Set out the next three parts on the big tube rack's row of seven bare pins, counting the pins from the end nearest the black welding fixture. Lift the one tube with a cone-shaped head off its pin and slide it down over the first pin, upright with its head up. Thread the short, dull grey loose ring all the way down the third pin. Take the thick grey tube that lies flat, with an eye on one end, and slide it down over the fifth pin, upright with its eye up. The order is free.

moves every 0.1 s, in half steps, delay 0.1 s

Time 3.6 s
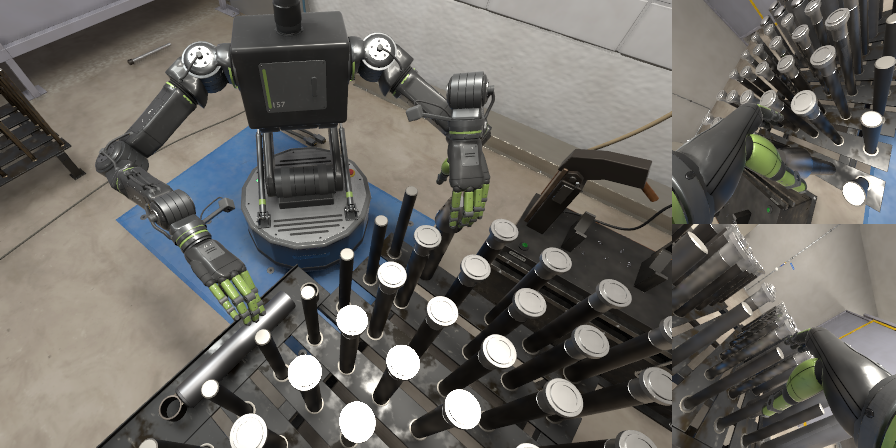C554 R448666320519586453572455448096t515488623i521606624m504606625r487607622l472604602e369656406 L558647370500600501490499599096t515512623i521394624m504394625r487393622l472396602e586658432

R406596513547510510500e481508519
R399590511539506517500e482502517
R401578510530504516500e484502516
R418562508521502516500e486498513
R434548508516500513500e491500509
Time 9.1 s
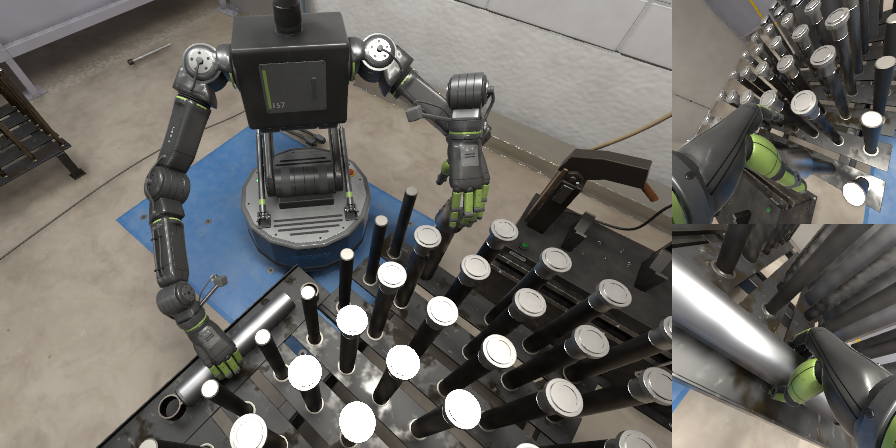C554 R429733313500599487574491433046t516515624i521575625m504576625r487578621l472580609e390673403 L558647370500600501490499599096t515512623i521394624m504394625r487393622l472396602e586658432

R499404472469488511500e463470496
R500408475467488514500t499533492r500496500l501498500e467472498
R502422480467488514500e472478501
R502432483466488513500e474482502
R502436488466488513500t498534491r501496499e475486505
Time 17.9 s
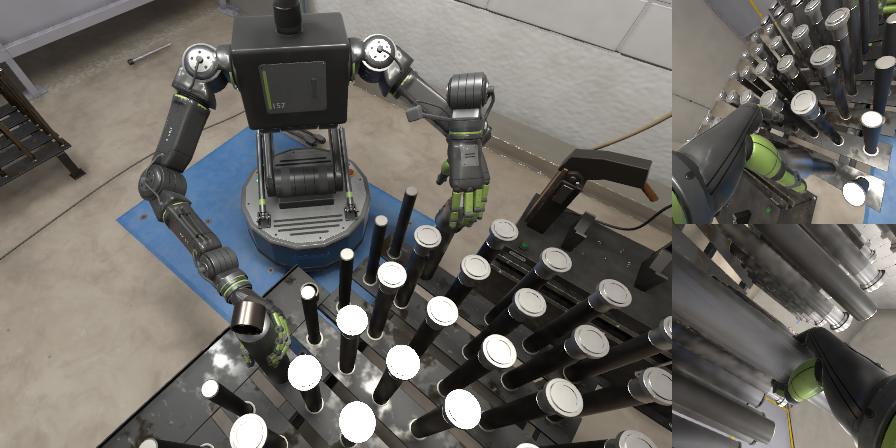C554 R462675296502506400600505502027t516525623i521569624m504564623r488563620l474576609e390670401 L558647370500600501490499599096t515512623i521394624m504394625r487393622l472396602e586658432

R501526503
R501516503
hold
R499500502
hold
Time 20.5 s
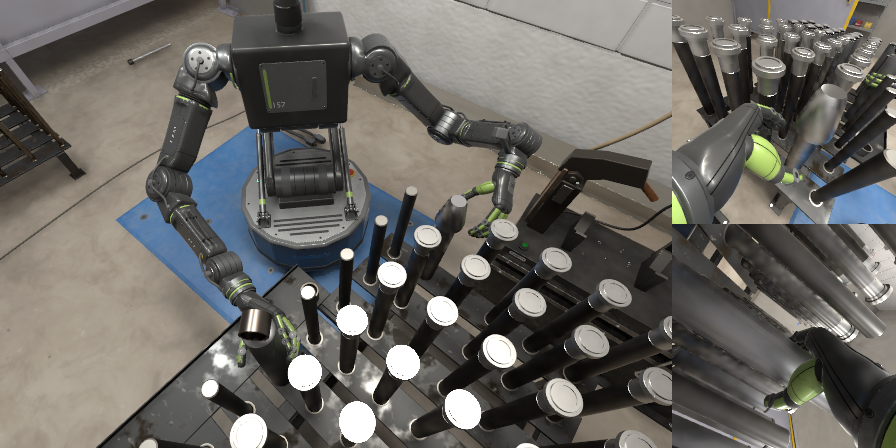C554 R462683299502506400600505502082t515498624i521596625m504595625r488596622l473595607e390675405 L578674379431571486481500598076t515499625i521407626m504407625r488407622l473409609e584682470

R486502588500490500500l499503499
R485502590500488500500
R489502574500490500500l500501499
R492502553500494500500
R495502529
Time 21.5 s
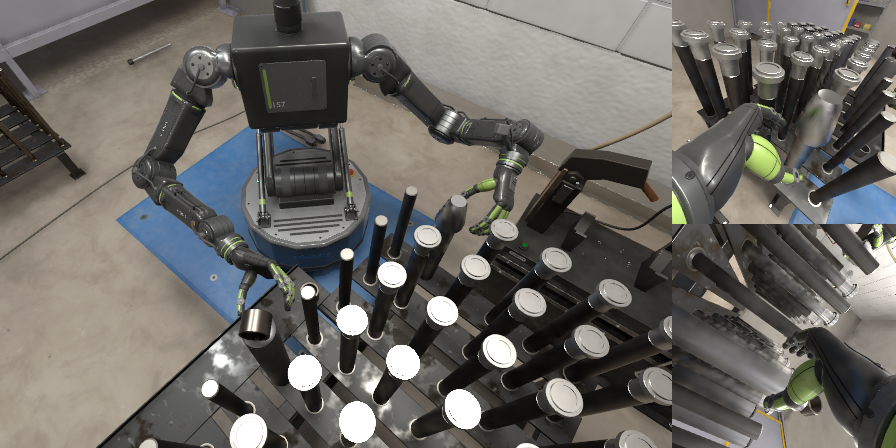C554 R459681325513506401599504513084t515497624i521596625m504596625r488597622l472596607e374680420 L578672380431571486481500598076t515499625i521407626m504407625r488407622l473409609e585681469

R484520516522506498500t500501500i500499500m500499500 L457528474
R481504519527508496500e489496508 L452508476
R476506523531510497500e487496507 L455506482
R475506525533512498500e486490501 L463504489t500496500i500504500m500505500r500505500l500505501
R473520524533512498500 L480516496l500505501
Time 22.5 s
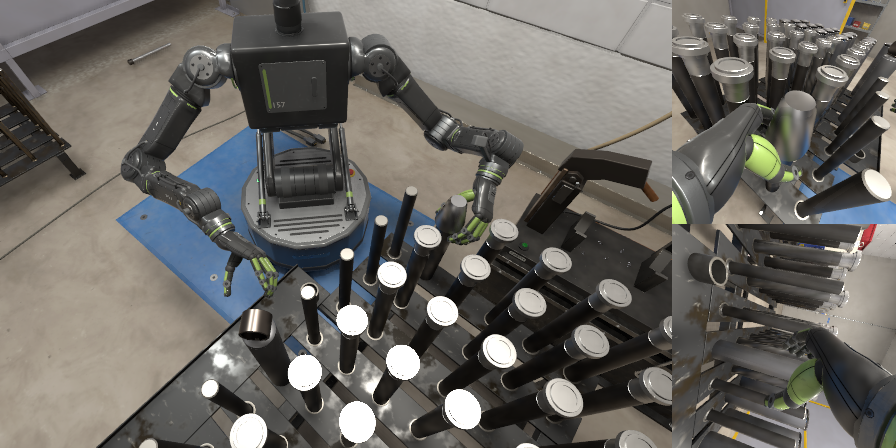C554 R448685337499555416600497496080t515499624i521594625m504595625r488595622l473596607e368676422 L565674374431571486481500598063t515493625i521414626m504416625r488415622l473417611e582685466

R474522522533510498500 Lt500496500i500505500m500505500r500505500
R475522521534510496500 Lt500496500i500505500m500505500r500505500
R472522521536512497500 Lt500496500i500499500m500505500r500505500
R472522521533512498500 Lt500496500m500505500r500505500
R475522521533510498500 Lt500496500m500502500r500505500
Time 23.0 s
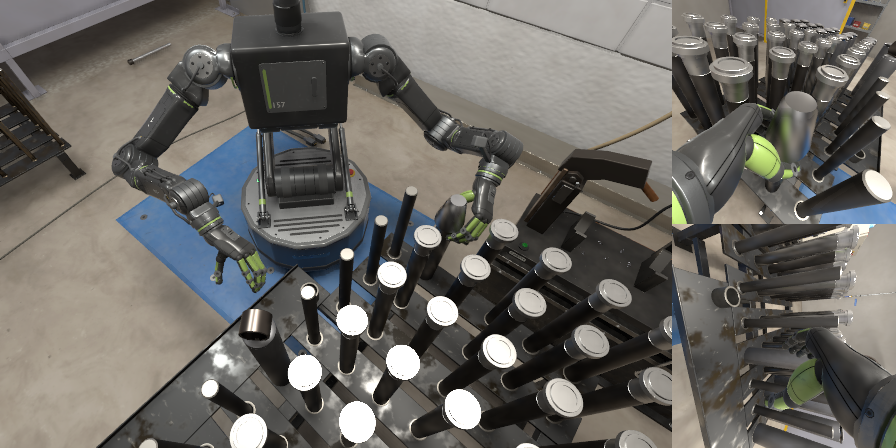C554 R441687344493579439599497484080t515499624i521594625m504595625r488595622l473596607e365671421 L565674373430570486481500598051t515487625i521419626m504423625r488423622l472410609e582685466

R477522517529510497500 Lt500496500m500500499r500505500
R482522513522508498500 Lt500495499i500503500m500503499r499500500
R488520509516504500500 Lt501484497i500510499m500507498r500498500l500501500
Lt502473493i500516498m500511497r500499500
Lt502471492i500516498m500513497r500501500l500502501
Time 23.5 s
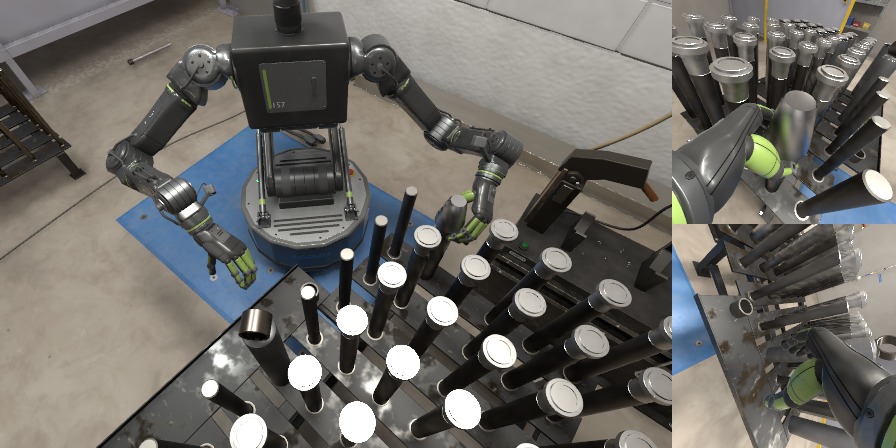C554 R435689349490591460597500477080t515499624i521594625m504595625r488595622l473596607e363668420 L565674373431571486481500598045t515482624i521419625m504423625r487427622l473410609e582685466

Lt502470492i499516498m500515497r500505499l500503501
Ll500502501
Lt502470491r500504499
Li500514498m501514496l500499500
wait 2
L499516502
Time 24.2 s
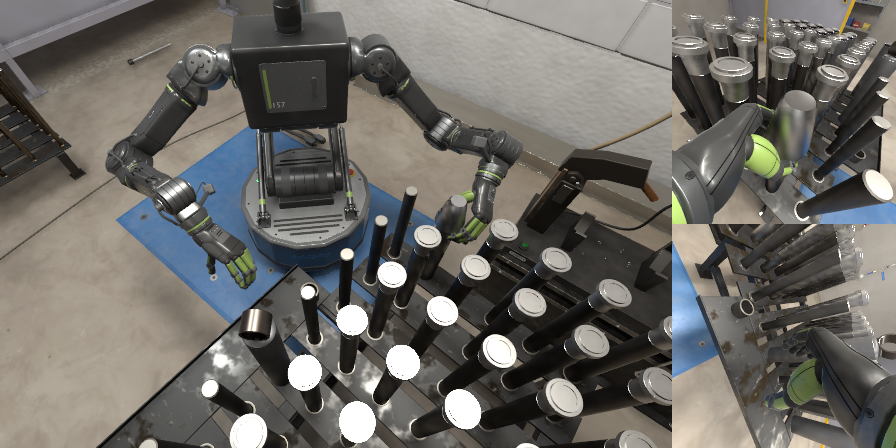C554 R435689349490591460597500477080t515499624i521594625m504595625r488595622l473596607e363668419 L565675373431570486481501598042t516481624i520422625m504424625r487429621l472412610e581685466

L499520502
L499524502
L499528502
L499528502
Lt499471491m500515496l500499500
hold
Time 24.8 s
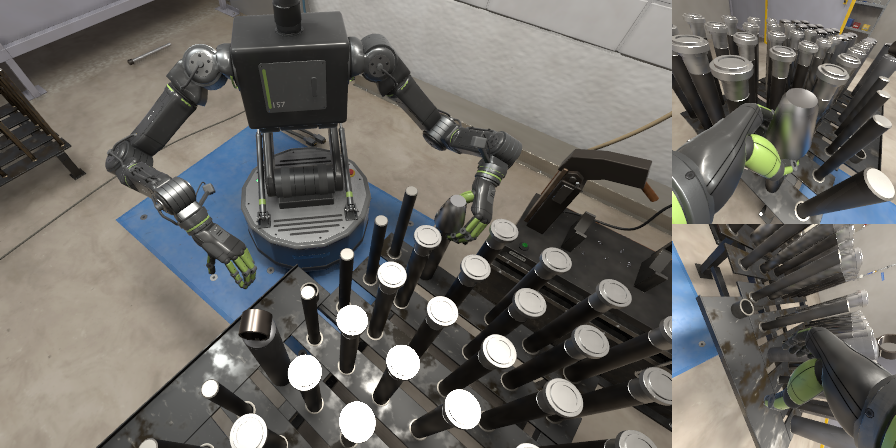C554 R435689350490591460597500477080t515499624i521594625m504595625r488595622l473596607e363668419 L565675374430570485480501598040t518480624i520424624m504424625r487430621l472412610e581685467

Lt497471492i501512499
Rt500502500i500499500m500498500r500499500l500499500
R502520501502504496500t500504500i500498500m500499500r500497500l500498501 L497514501
R506524501504510493500t500512501i500494501m500497500 L497496501
R515526501507516488500t500505500i500497500 L498470499
R521528503510522485500t500510500i500495500m500496500 L500440500
R523532503512526482500t500495499i500501499m500499500 L501414503
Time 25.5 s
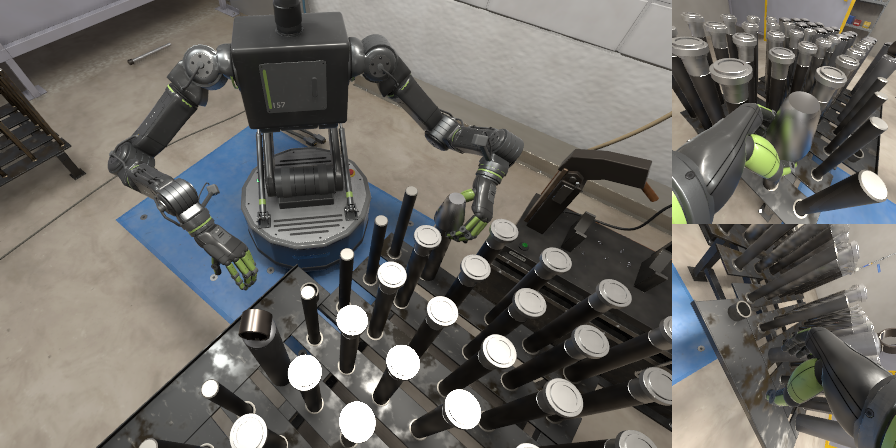C554 R437690350492593463595496470068t515507625i521590626m504592625r488592622l472594607e364670420 L565672374430570487481499598041t514480624i521424625m504424626r487429621l472412610e583683465

R525534504511528479500i500502500 L501404503e533448461
R527536505511528479500 L502402501
R527524505514528478500 L499394502
R526516503514528478500 L501386503
R526518503513528480500 L500386504
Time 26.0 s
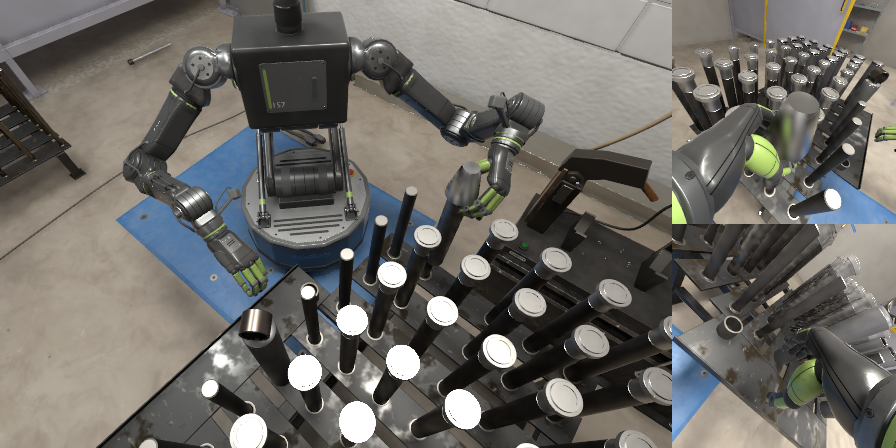C554 R445697351503597476582484445073t515503624i521591626m504591625r488592622l472594608e369678422 L565646373430570486481500598041t514481624i521425625m504424626r487429621l472412610e591670456

R527522505511530479500 L500388504t503469491i500510498r501503500
R527520505511530479500 L498388504e513416446
R527520505511528479500 L499390502
R525520504514528478500 L498390504e506406455
R525522504514528478500 L498398504498500499500e506404469
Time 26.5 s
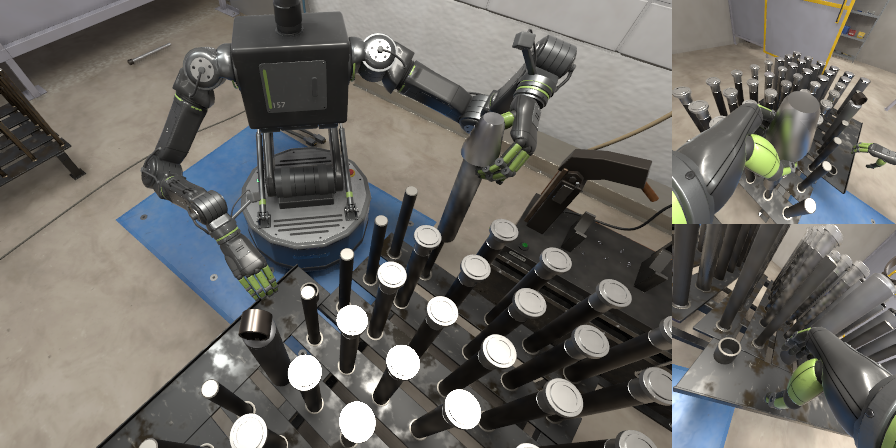C554 R454702352518597486558478421073t515503624i521591626m504591625r488592622l472594608e378688427 L565614373430571487480499598041t514480624i520425624m504424626r487429621l472412610e596645442

R525520504511530479500 L497406505e502410476
R527522505511530479500 L486420513498502499500e496426478
R526520507513528480500e521516507 L471432525498506499500e499438490
R526520507513528480500e548530521 L453458536498508499500e502460501
R525520504511528479500e562538529 L443484546498510499500
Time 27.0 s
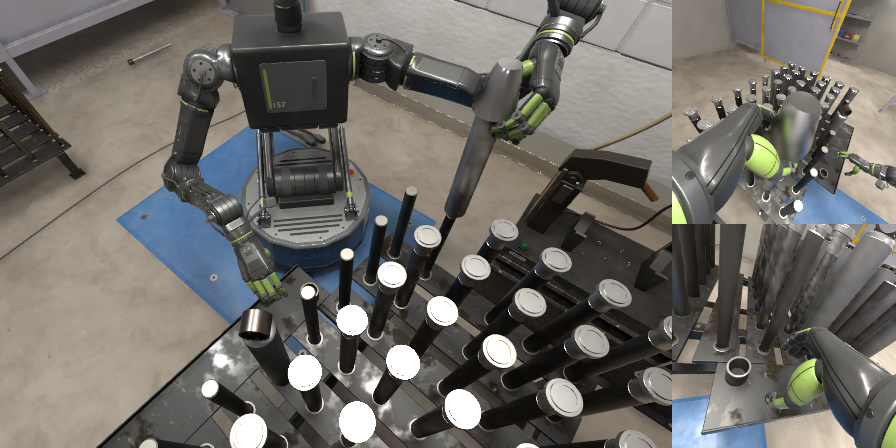C554 R461707354533594491532480408073t515503624i521591626m504591625r488592622l472594608e385694431 L562594376430571488483500598041t514480624i520425624m504424626r487429621l472412610e596630439

R527524508514530478500 L436502552500512500500
R525522504513530480500 L435506549499512502500
R527522505513528480500 L443504542499510502500
R526522507511528479500e545516522 L460502533500508500500
R526522507511528479500e532510517 L475500521
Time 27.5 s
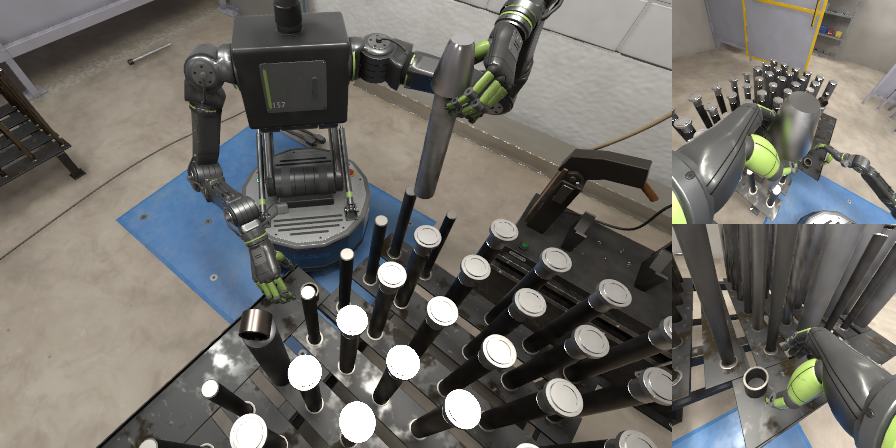C554 R469712355549587491502488401073t515503624i521591626m504591625r488592622l472594608e400703440 L546594388429571494492500600041t514480624i520425624m504424626r487429621l472412610e597631441

R526520507512526482500e523506508
R520516504510522485500e515504501 Lt504470491i500510499m501515495r500502499
R514514503507516488500e510502499
R508508502504510493500e505500498
hold
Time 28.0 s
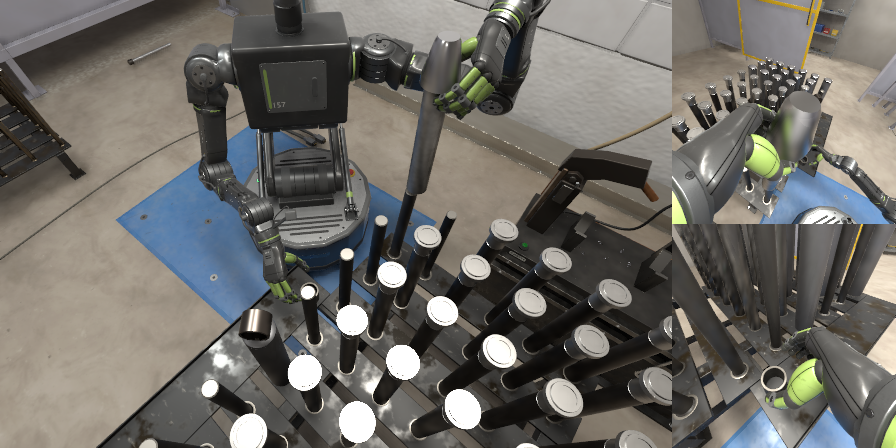C554 R476716356560579486478500402073t515503624i521591626m504591625r488592622l472594608e406705443 L543594391429571496494500600041t515480624i520424625m504424626r487429621l472412610e597631441

hold
hold
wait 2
R498504499 L499494502
L499490502
R499504497 L496488503
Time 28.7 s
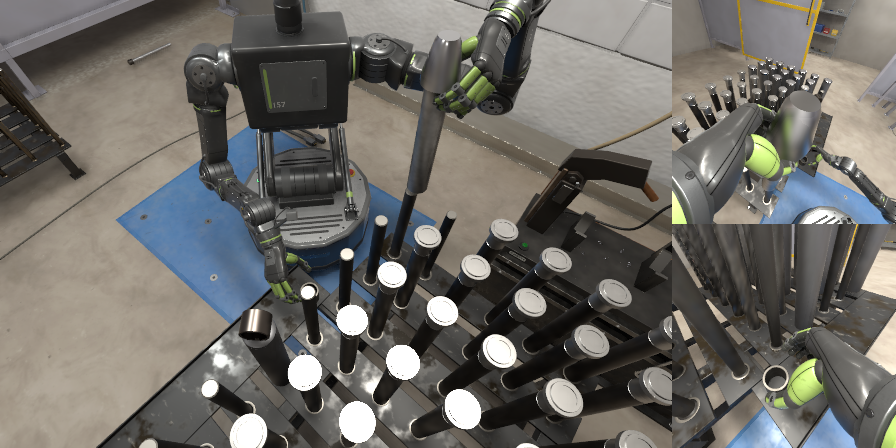C554 R476716356560579486478500403073t515503624i521591626m504591625r488592622l472594608e406705443 L543593391429571496494500600041t515480624i520424625m504424626r487429621l472412610e597631441

hold
L499496502
hold
hold
hold
L502500501501502503500
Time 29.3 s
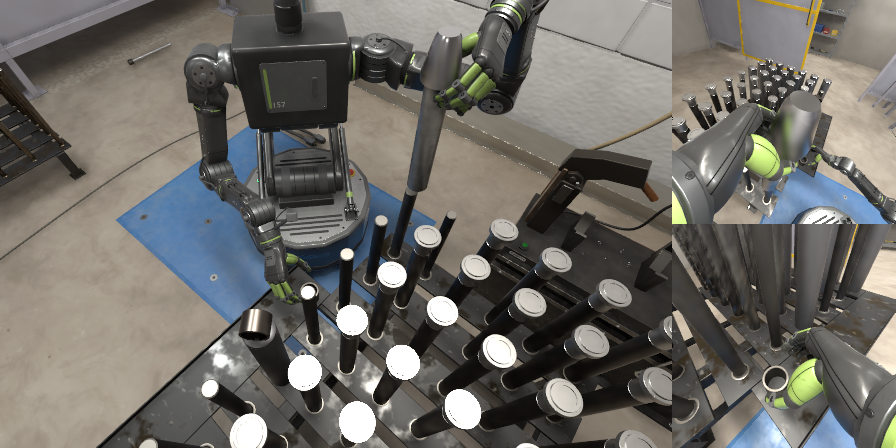C554 R476717356560579486478500403073t515503624i521591626m504591625r488592622l472594608e406705443 L543592391429571496494500600041t515480624i520424625m504424626r487429621l472412610e597630440

L504504500502502505500
L504506500502500505500
L504508500502500505500
L502516501
L500526500
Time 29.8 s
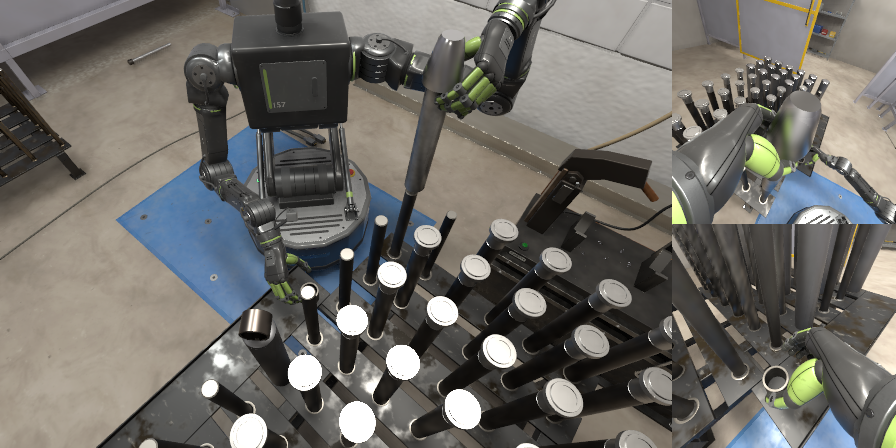C554 R476717356560579486478500403073t515503624i521591626m504591625r488592622l472594608e406705443 L544594391427568497495498600041t515480624i520424625m504424626r487429621l472412610e598632442

L499532502
L499536502
L501542503
L500550500
L500570500
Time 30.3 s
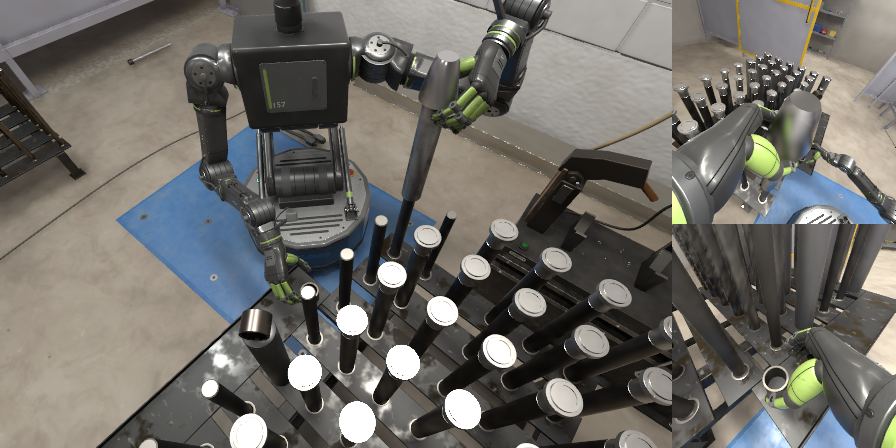C554 R476717356560579486478500403073t515503624i521591626m504591625r488592622l472594608e406705443 L544605391426568497495498600041t515480624i520424625m504424626r487429621l472412610e600640451

L499588502e506546551
L501600503e493568535
L502608501m500516495r501502500e479586523
L500608500e473586524
L500608500501498498500
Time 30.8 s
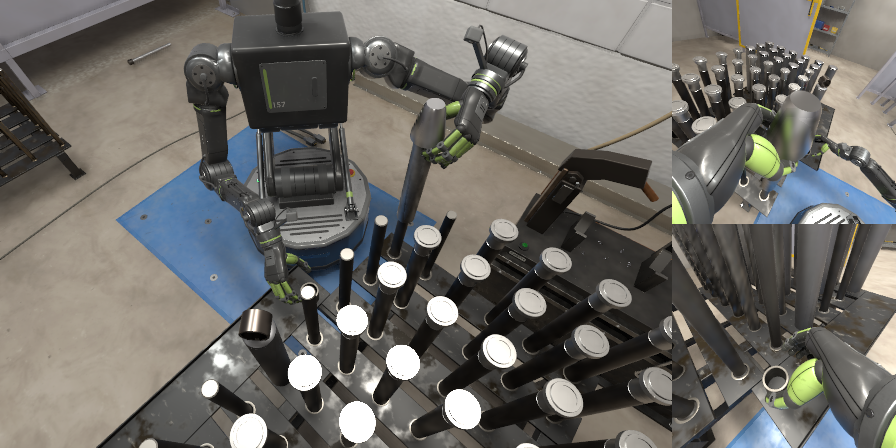C554 R476716356560579486478500403073t515503624i521591626m504591625r488592622l472594608e406705443 L544628391426567497495498600041t515480624i520424625m504424626r487429621l472412610e598657460

L500606500
L500606500
L500606500
L499602502
L499580502
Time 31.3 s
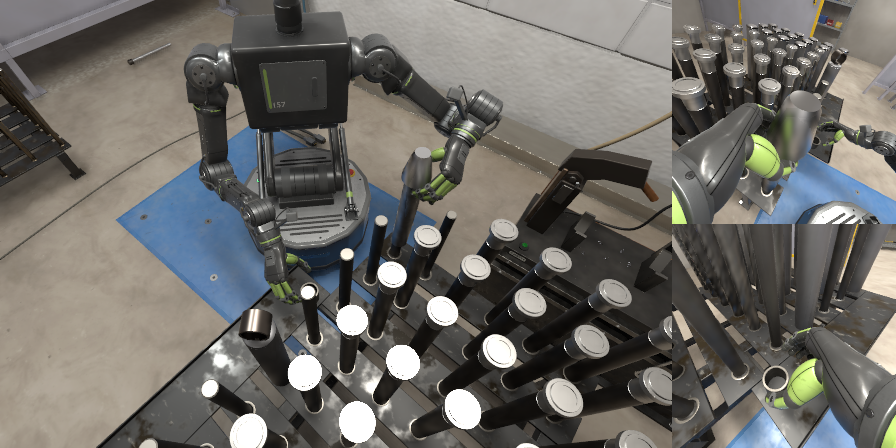C554 R476716356560579486478500403073t515503624i521591626m504591625r488592622l472594608e406705443 L544658391426568497494498600041t515480624i520424625m504424626r487429621l472412610e587679472

L500560500
L500542500
L500532500
L500516500
L500504500
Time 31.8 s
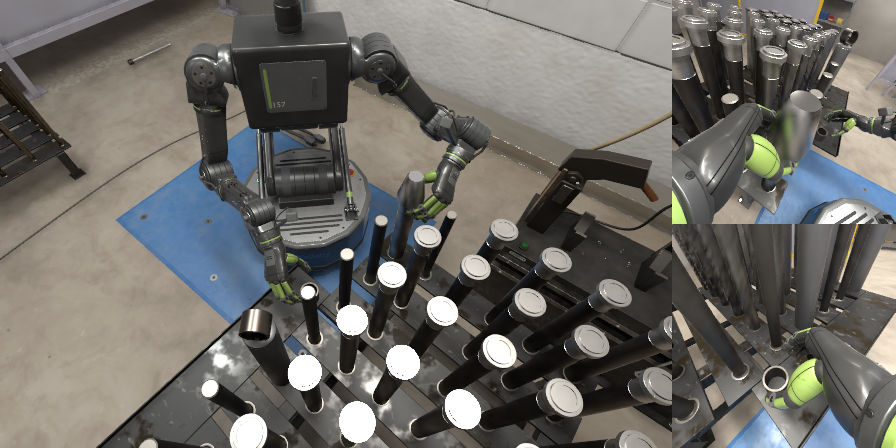C554 R476716356560579486478500403073t515503624i521591626m504591625r488592622l472594608e406705443 L544674391426568497494498600041t515480624i520424625m504424626r487429621l472412610e580687479

hold
hold
R505520498e491496491 L497504501t501483496i501506499m500509497r500501500
R510536499e486494488 Lt500498500i500501500m500501500r500501500l500499500
R511548497e495498493 L498504499t500502500i500498500m500498500r500498500l500498499
R512554495e495498493 Lt500503500i499496500m500496500r500495500l500496499
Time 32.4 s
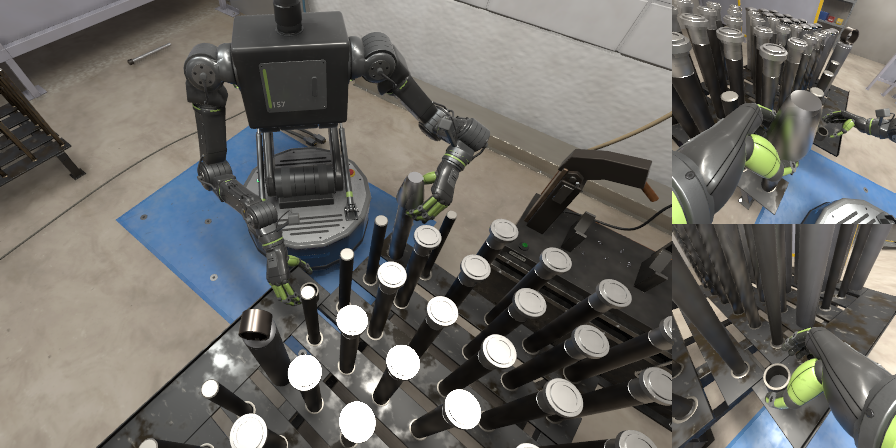C554 R477721356560579486478500403073t515503624i521591626m504591625r488592622l472594608e405705442 L544675391427568497494498600043t516482624i520424625m504424626r487429621l472412610e580687479

R509548496e489494487 Lt500509500i500491500m500491500r500489500l500492497
R502536496e489494492 Lt499511500i500489500m500491500r500487500l500494498
R500522500 Lt499507500i501494500m500495499l500498499
Li501500500l500503501
Ll500506502
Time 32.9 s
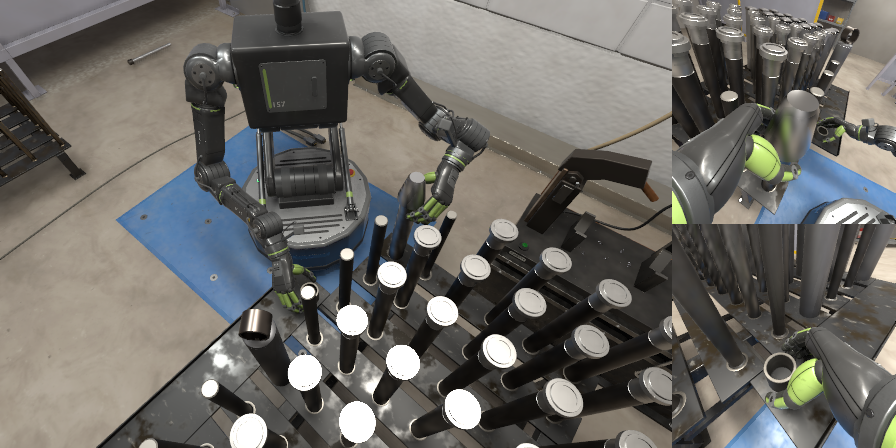C554 R479730355560579486478500403073t515503624i521591626m504591625r488592622l472594608e403704441 L544675391427568497494498600064t515492624i520413625m504414625r487415621l472405607e580687479

R498502499t500507500i500496499m500495500r500495500l500496502 Lr500500501l500506502
Ri500496499
Rt500507500i500495500m500495500r500495500 Lm500500501
Rt500506500i500494500m500495500r500495500l500494500
Rt500505500i500494500m500495500r500495500
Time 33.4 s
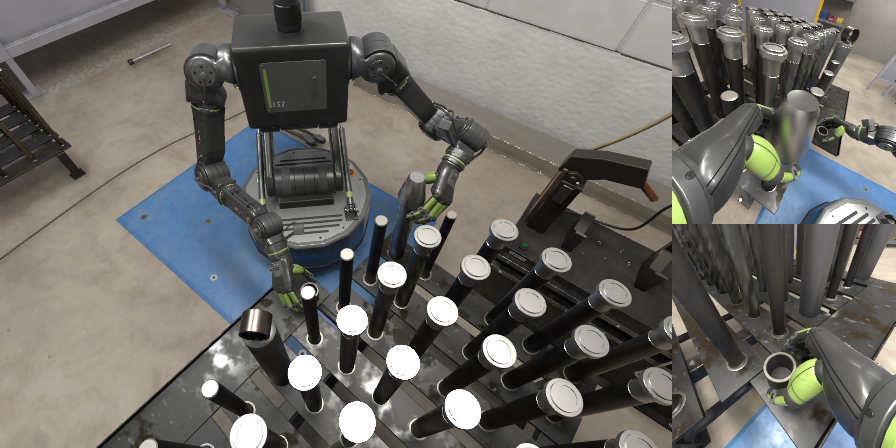C554 R479730355560579486478500403061t515510624i521586625m504586625r488587622l472589609e403704441 L544675391427568497494498600063t515492624i521415625m504414625r487414622l472412609e580687479

Rt499504500i500495500m500495500r500495500l500495500
Rt500499500i500495500m500495500r500495500l500495500
Ri500495500m500495500r500495500l500494500
Rt500499500i500495500m500495500r500495500l500495500
Ri500496500m500495500r500495500l500495500
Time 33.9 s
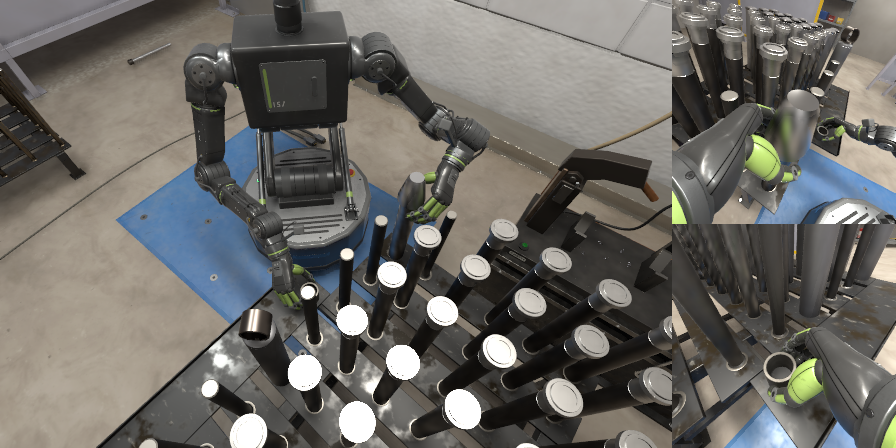C554 R479730355560579486478500403051t515512624i521578625m504578625r488579622l473580609e403704441 L544675391427568497494498600063t515492624i521415625m504415626r487414622l472412609e580687479

Ri500501500m500495500r500495500l500495500 L502502501t500505501i500495501m500495500r500494500l500495499
Rt500501500i500501500m499500500r500495500l500496500 L513500505t500506501i500493501m500493500r500493500l500494498
Rt500514499i500494499m500498499 L528496511t500505500
Rt501526496i500487498m500495498l500499500 L549492520
Rt502534492i499483496m501491497 L565486524
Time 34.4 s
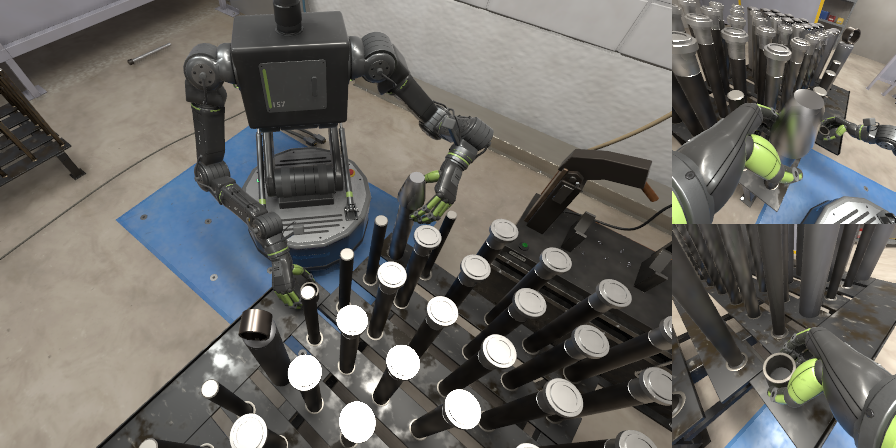C554 R479730355560579486478500403048t515513624i521576625m504575625r488572622l472573609e403704441 L548674392426568497494498600075t515498625i521408626m504408626r487408622l472407608e580686481

L572472527e522478501
Rt503532492i499481496m501488497r500497500l500497500 L568454526
Ri500480496 L555442521
L540438515
Rm500488497 L525452509
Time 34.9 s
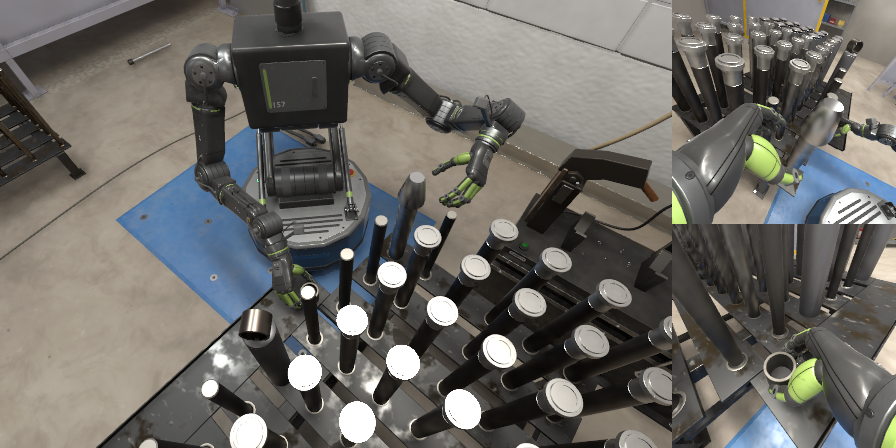C554 R479730355560579486478500403044t515516624i521575625m504575625r488569622l472571609e403704441 L565664399427568497494498600076t515499624i521408626m504408626r487408622l472406607e586681482

L515468506
L507484504
hold
hold
hold
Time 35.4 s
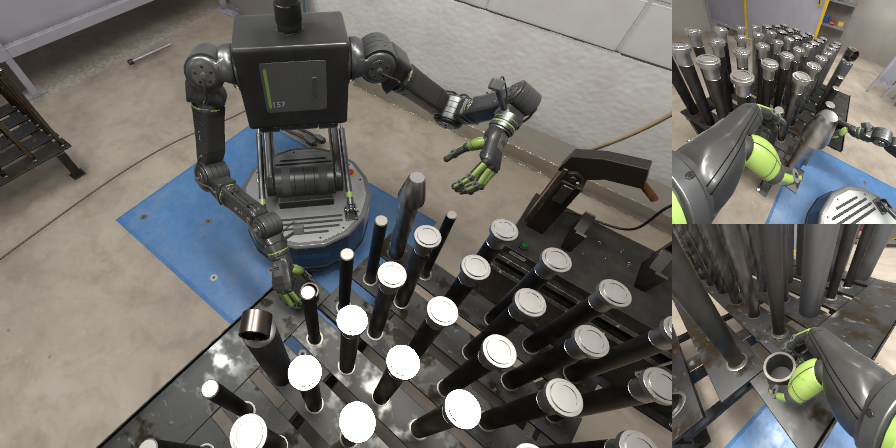C554 R479730355560579486478500403044t515515624i522575625m504575625r488568622l472570609e403704441 L569656400427568497494498600076t515499624i521408626m504408626r487408622l472406607e589676480

hold
hold
R501504498 L499504497
L500504496
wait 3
R500486500
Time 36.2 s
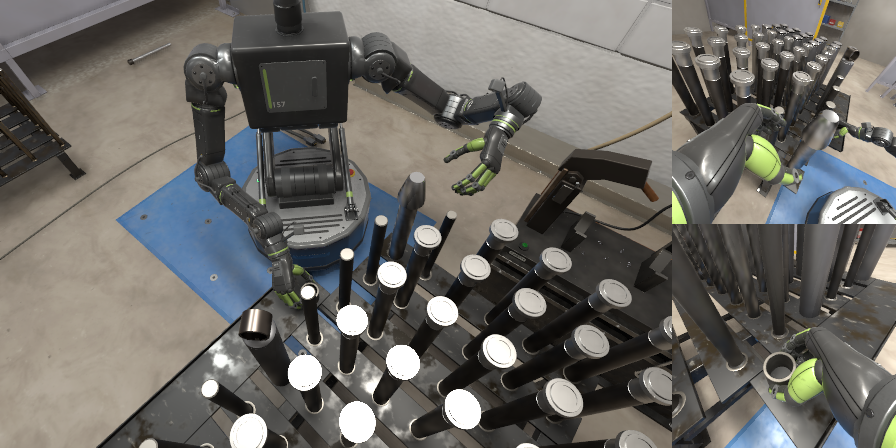C554 R479730355560579486478500403044t515515624i522575625m504575625r488568622l472570609e403704441 L570656400427568497494498600076t515499624i521408626m504408626r487408622l472406607e589676480

R500466500
R499438497
R498416499
R498402499
R498402499e503482452
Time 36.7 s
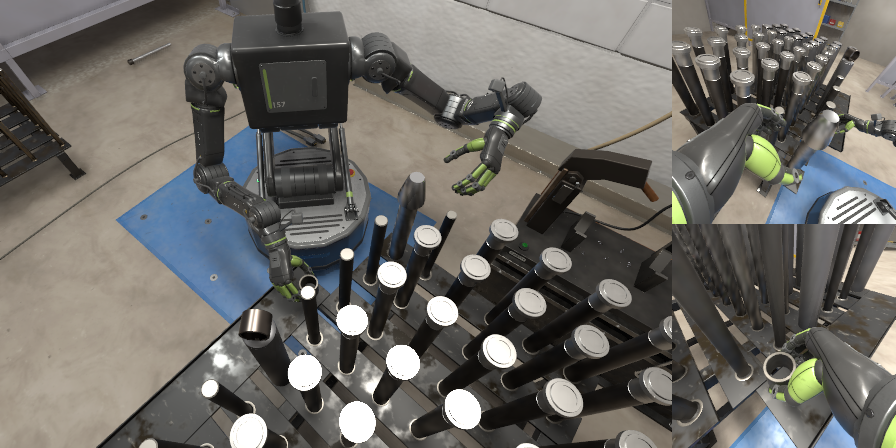C554 R479715355560579486478500403044t515515624i522575625m504575625r488568622l472570609e403703438 L570656400427568497494498600076t515499624i521408626m504408626r487408622l472406607e590676480

R496398498
R497398501
R497396501e518468437
R498398499e504454422
R498396499e506446417
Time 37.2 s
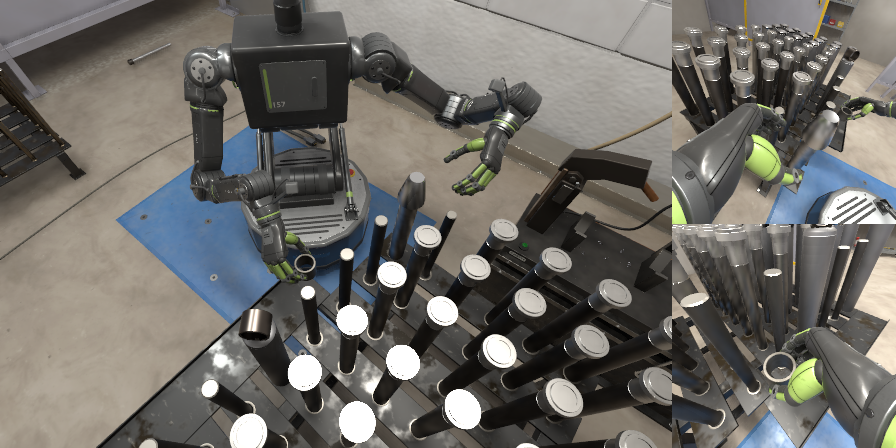C554 R478687355560579486477500403044t515515624i522575625m504575625r488568622l472570609e405698426 L570656400427568497494498600076t515499624i521408626m504408626r487408622l472406607e589676480

R498398499e516444420
R498398499e513432418
R501398498e512424420
R514402496e514408419 L497500501
R534410491e514394419
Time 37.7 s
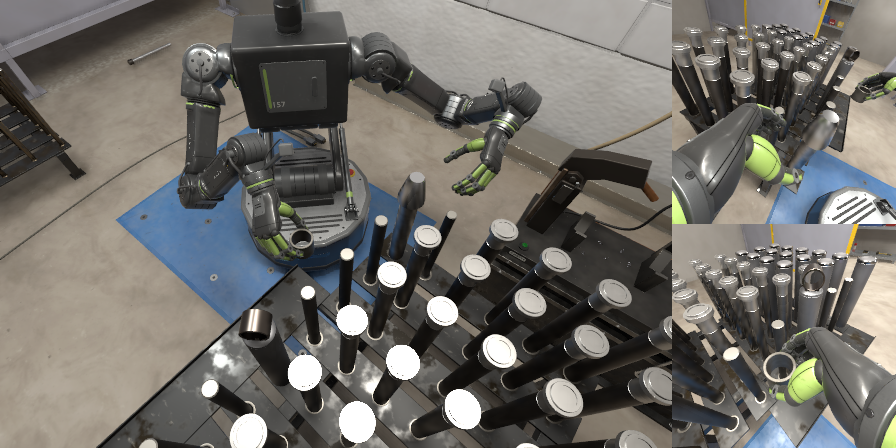C554 R479659355560579486478500403044t515515624i522575625m504575625r488568622l472570609e407683406 L570656400427568497494498600076t515499624i521408626m504408626r487408622l472406607e589676480

R552436483e520400434
R569460478e528412449
R573486478t504533491i498481495e532428463
R571502479e529440472
R557508483e522450480
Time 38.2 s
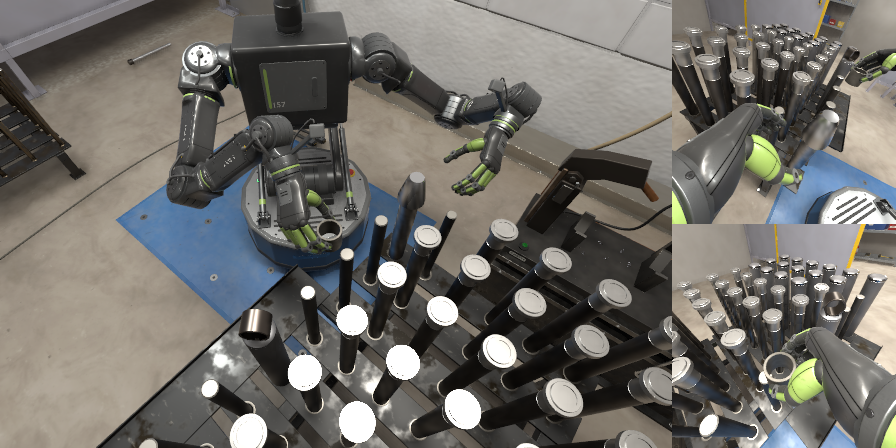C554 R496647350559579486478500403044t515516624i520575625m504575625r488568622l472570609e412660391 L570657400427568497494498600076t515499624i521408626m504408626r487408622l472406607e589676480

R539508487e514462487
R517506493e507474492
R505502498
hold
hold
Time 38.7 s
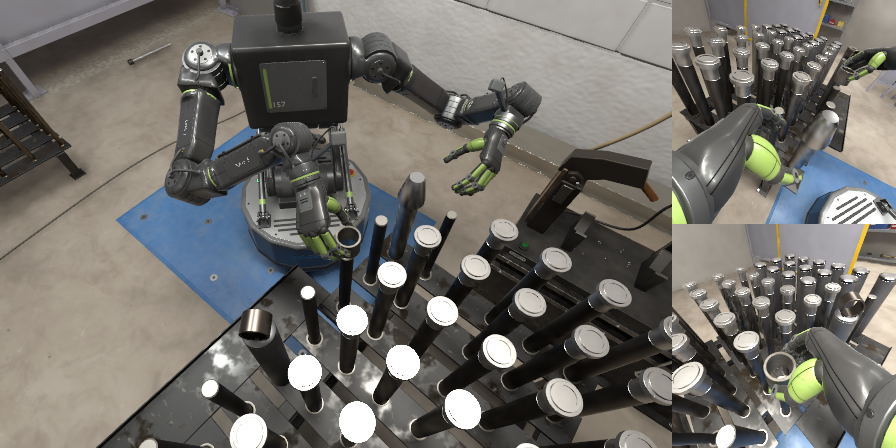C554 R503648347560579486478500403044t516516624i520575625m503575625r488568622l472570609e415653388 L569656400427568497494498600076t515499624i521408626m504408626r487408622l472406607e589676480

hold
R497500501t502532491
hold
R495498502
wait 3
R497516501t501532491
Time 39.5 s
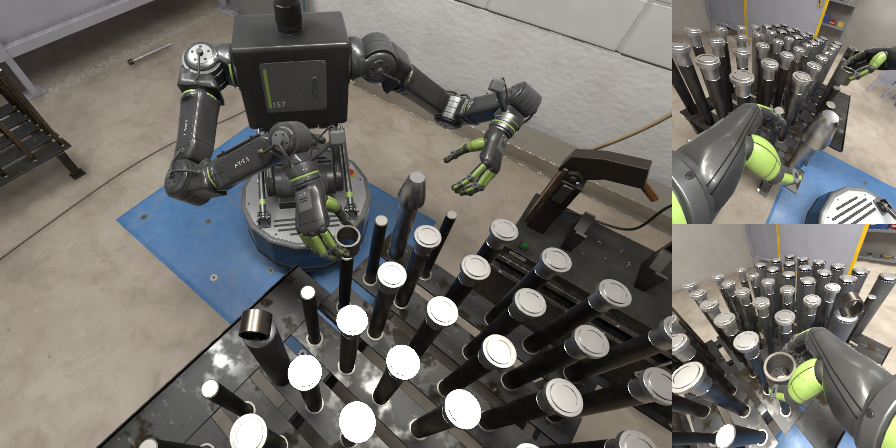C554 R503648348560579486478500403044t516516624i520575625m503575625r488568622l472570609e415653388 L569656400427568497494498600076t515499624i521408626m504408626r487408622l472406607e589676480

R497532501499500502500
R498540499
R500540500
R499548502
R497558501
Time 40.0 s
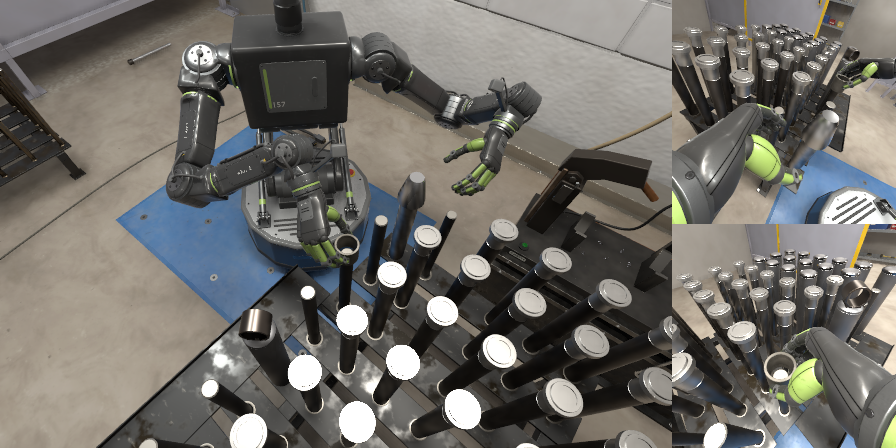C554 R503657347559580486478499403044t515516624i520575625m503575625r488568622l472570609e413658390 L569656400427568497494498600076t515499624i521408626m504408626r487408622l472406607e589676480

R498576499e486530513
R500596500e483536518
R497608501e485544524
R497608501e487544527
R498610499e490542527
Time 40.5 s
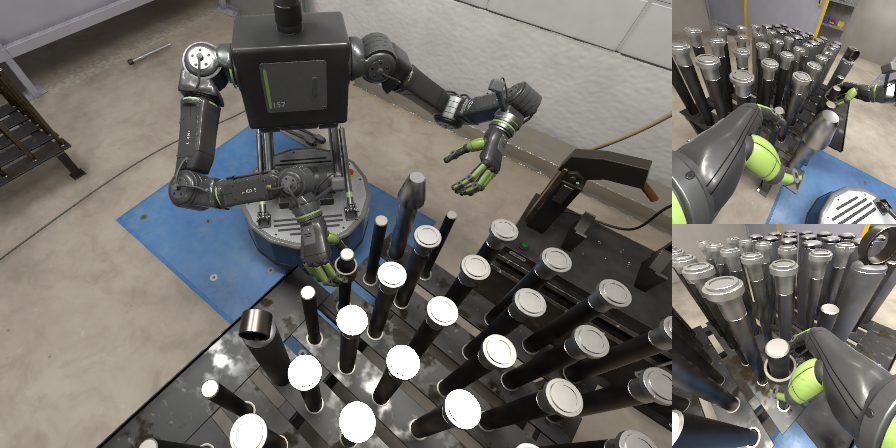C554 R503681347559580486478499402044t514516624i520575625m503575625r488569622l472570609e409669396 L569656400427568497494498600076t515499624i521408626m504408626r487408622l472406607e589676480

R500610500498500499500e492538527
R497612501e496536528
R497606501e499532527
R498608499e505532525
R500600500e508528523
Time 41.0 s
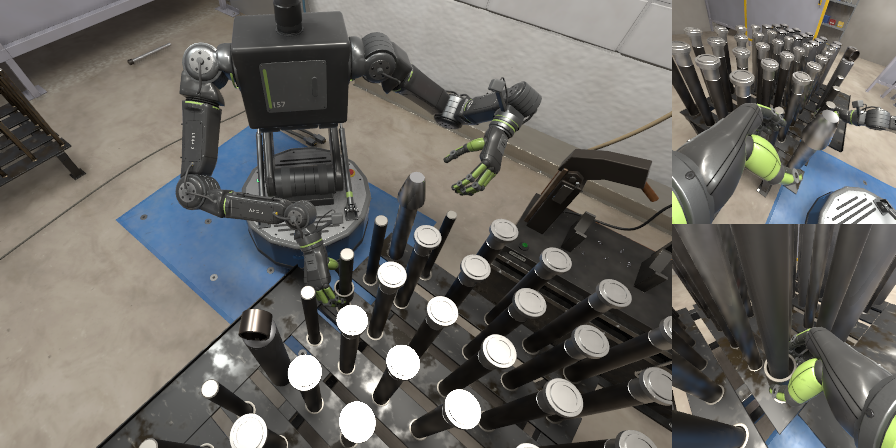C554 R503714347559579486478499402044t514516624i520575625m503575625r488569622l472570609e408683406 L569656400427568497494498600076t515499624i521408626m504408626r487408622l472406607e589676480

R499580502e508520518
R499558502e507512513
R500544500
R498534499
R498518499
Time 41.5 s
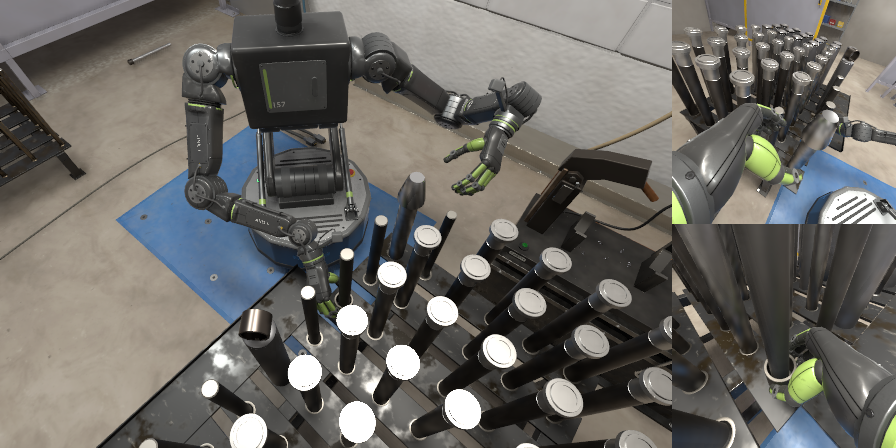C554 R503729348559579486478499402044t514516624i520575625m503575625r488569622l472570609e410687410 L569656400427568497494498600076t515499624i521408626m504408626r487408622l472406607e589676480

hold
R498504499t503532492i501480496r500496499
hold
Rt502525495i500485497m501491498r500498499
R500504500t500509499i499495499m500497499r500501500
Rt499499500i499501500m500501500r500503500l500501500
Rt499497500i499503500m500503500r500505501l500504500
Rt500496500i499505500m500505500r500506500l500506500
Rt500491500i500511500m500511500r500513501l501514500
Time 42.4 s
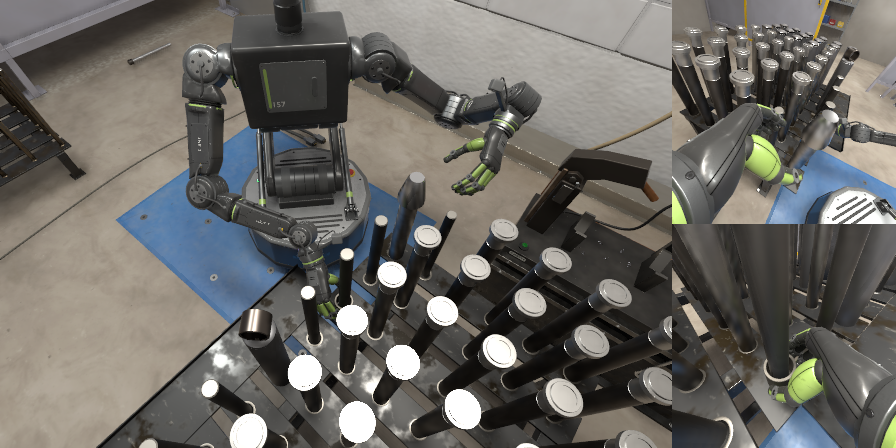C554 R503730348559579486478499402049t515513624i520577626m504577625r488570621l472572609e410688411 L569656400427568497494498600076t515499624i521408626m504408626r487408622l472406607e589676480

Rt500494500i500508500m500508500r500512500
Rt500498500i501503500m500504500r500510500
R496502500t500496500i501504500m500505500r500510499l499508499
R483498502t500495500i501505500m500505500r500508500l499508499
R465492506
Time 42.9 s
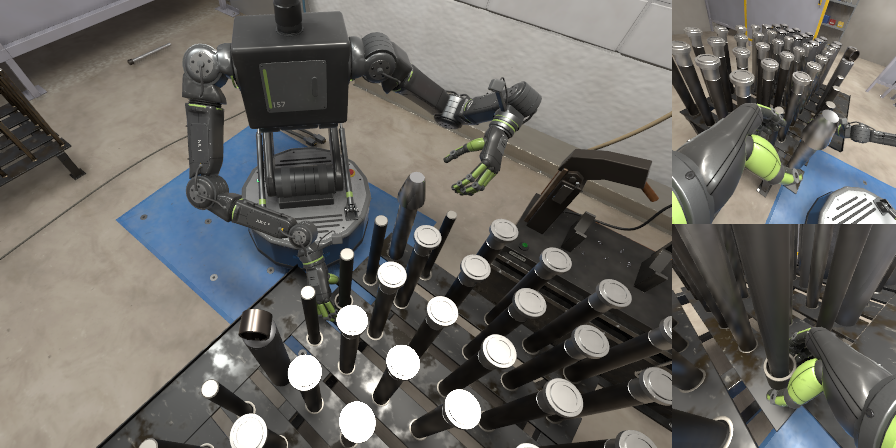C554 R503730348559579486478499402066t515506624i521587626m504587626r488586622l473588609e410688411 L569656400427568497494498600076t515499624i521408626m504408626r487408622l472406607e589676480

R443482512t500498500
R427474517e419482502
R422460519
R422448517
R431442515
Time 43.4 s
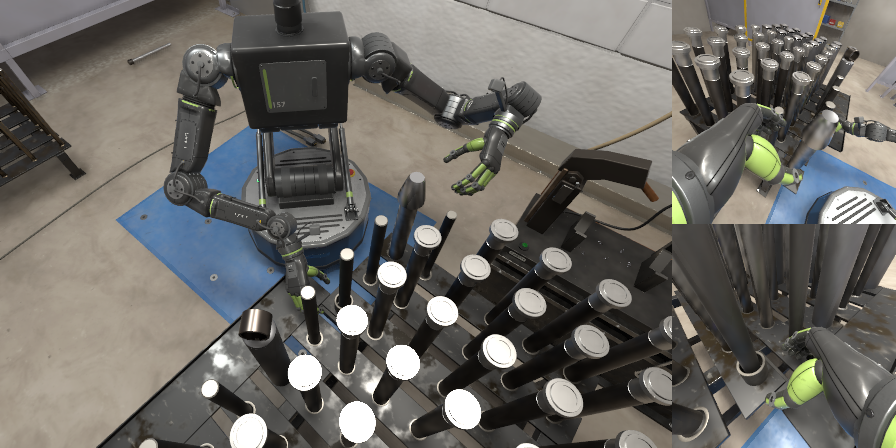C554 R485722352559579485478499403074t515502624i521591626m504591625r488591622l472592608e389684413 L569656400427568497494498600076t515499624i521408626m504408626r487408622l472406607e589676480

R441442511
R459454509e453464495
R471468507
R486486501
hold
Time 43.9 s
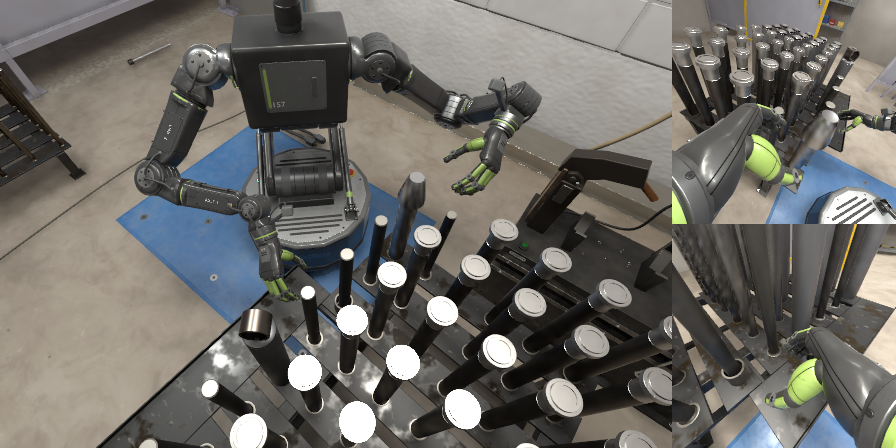C554 R473710355559579485478499403074t515502624i521591626m504591625r488591622l472592608e378678414 L569656400427568497494498600076t515499624i521408626m504408626r487408622l472406607e589676480

hold
R500502500
hold
hold
hold
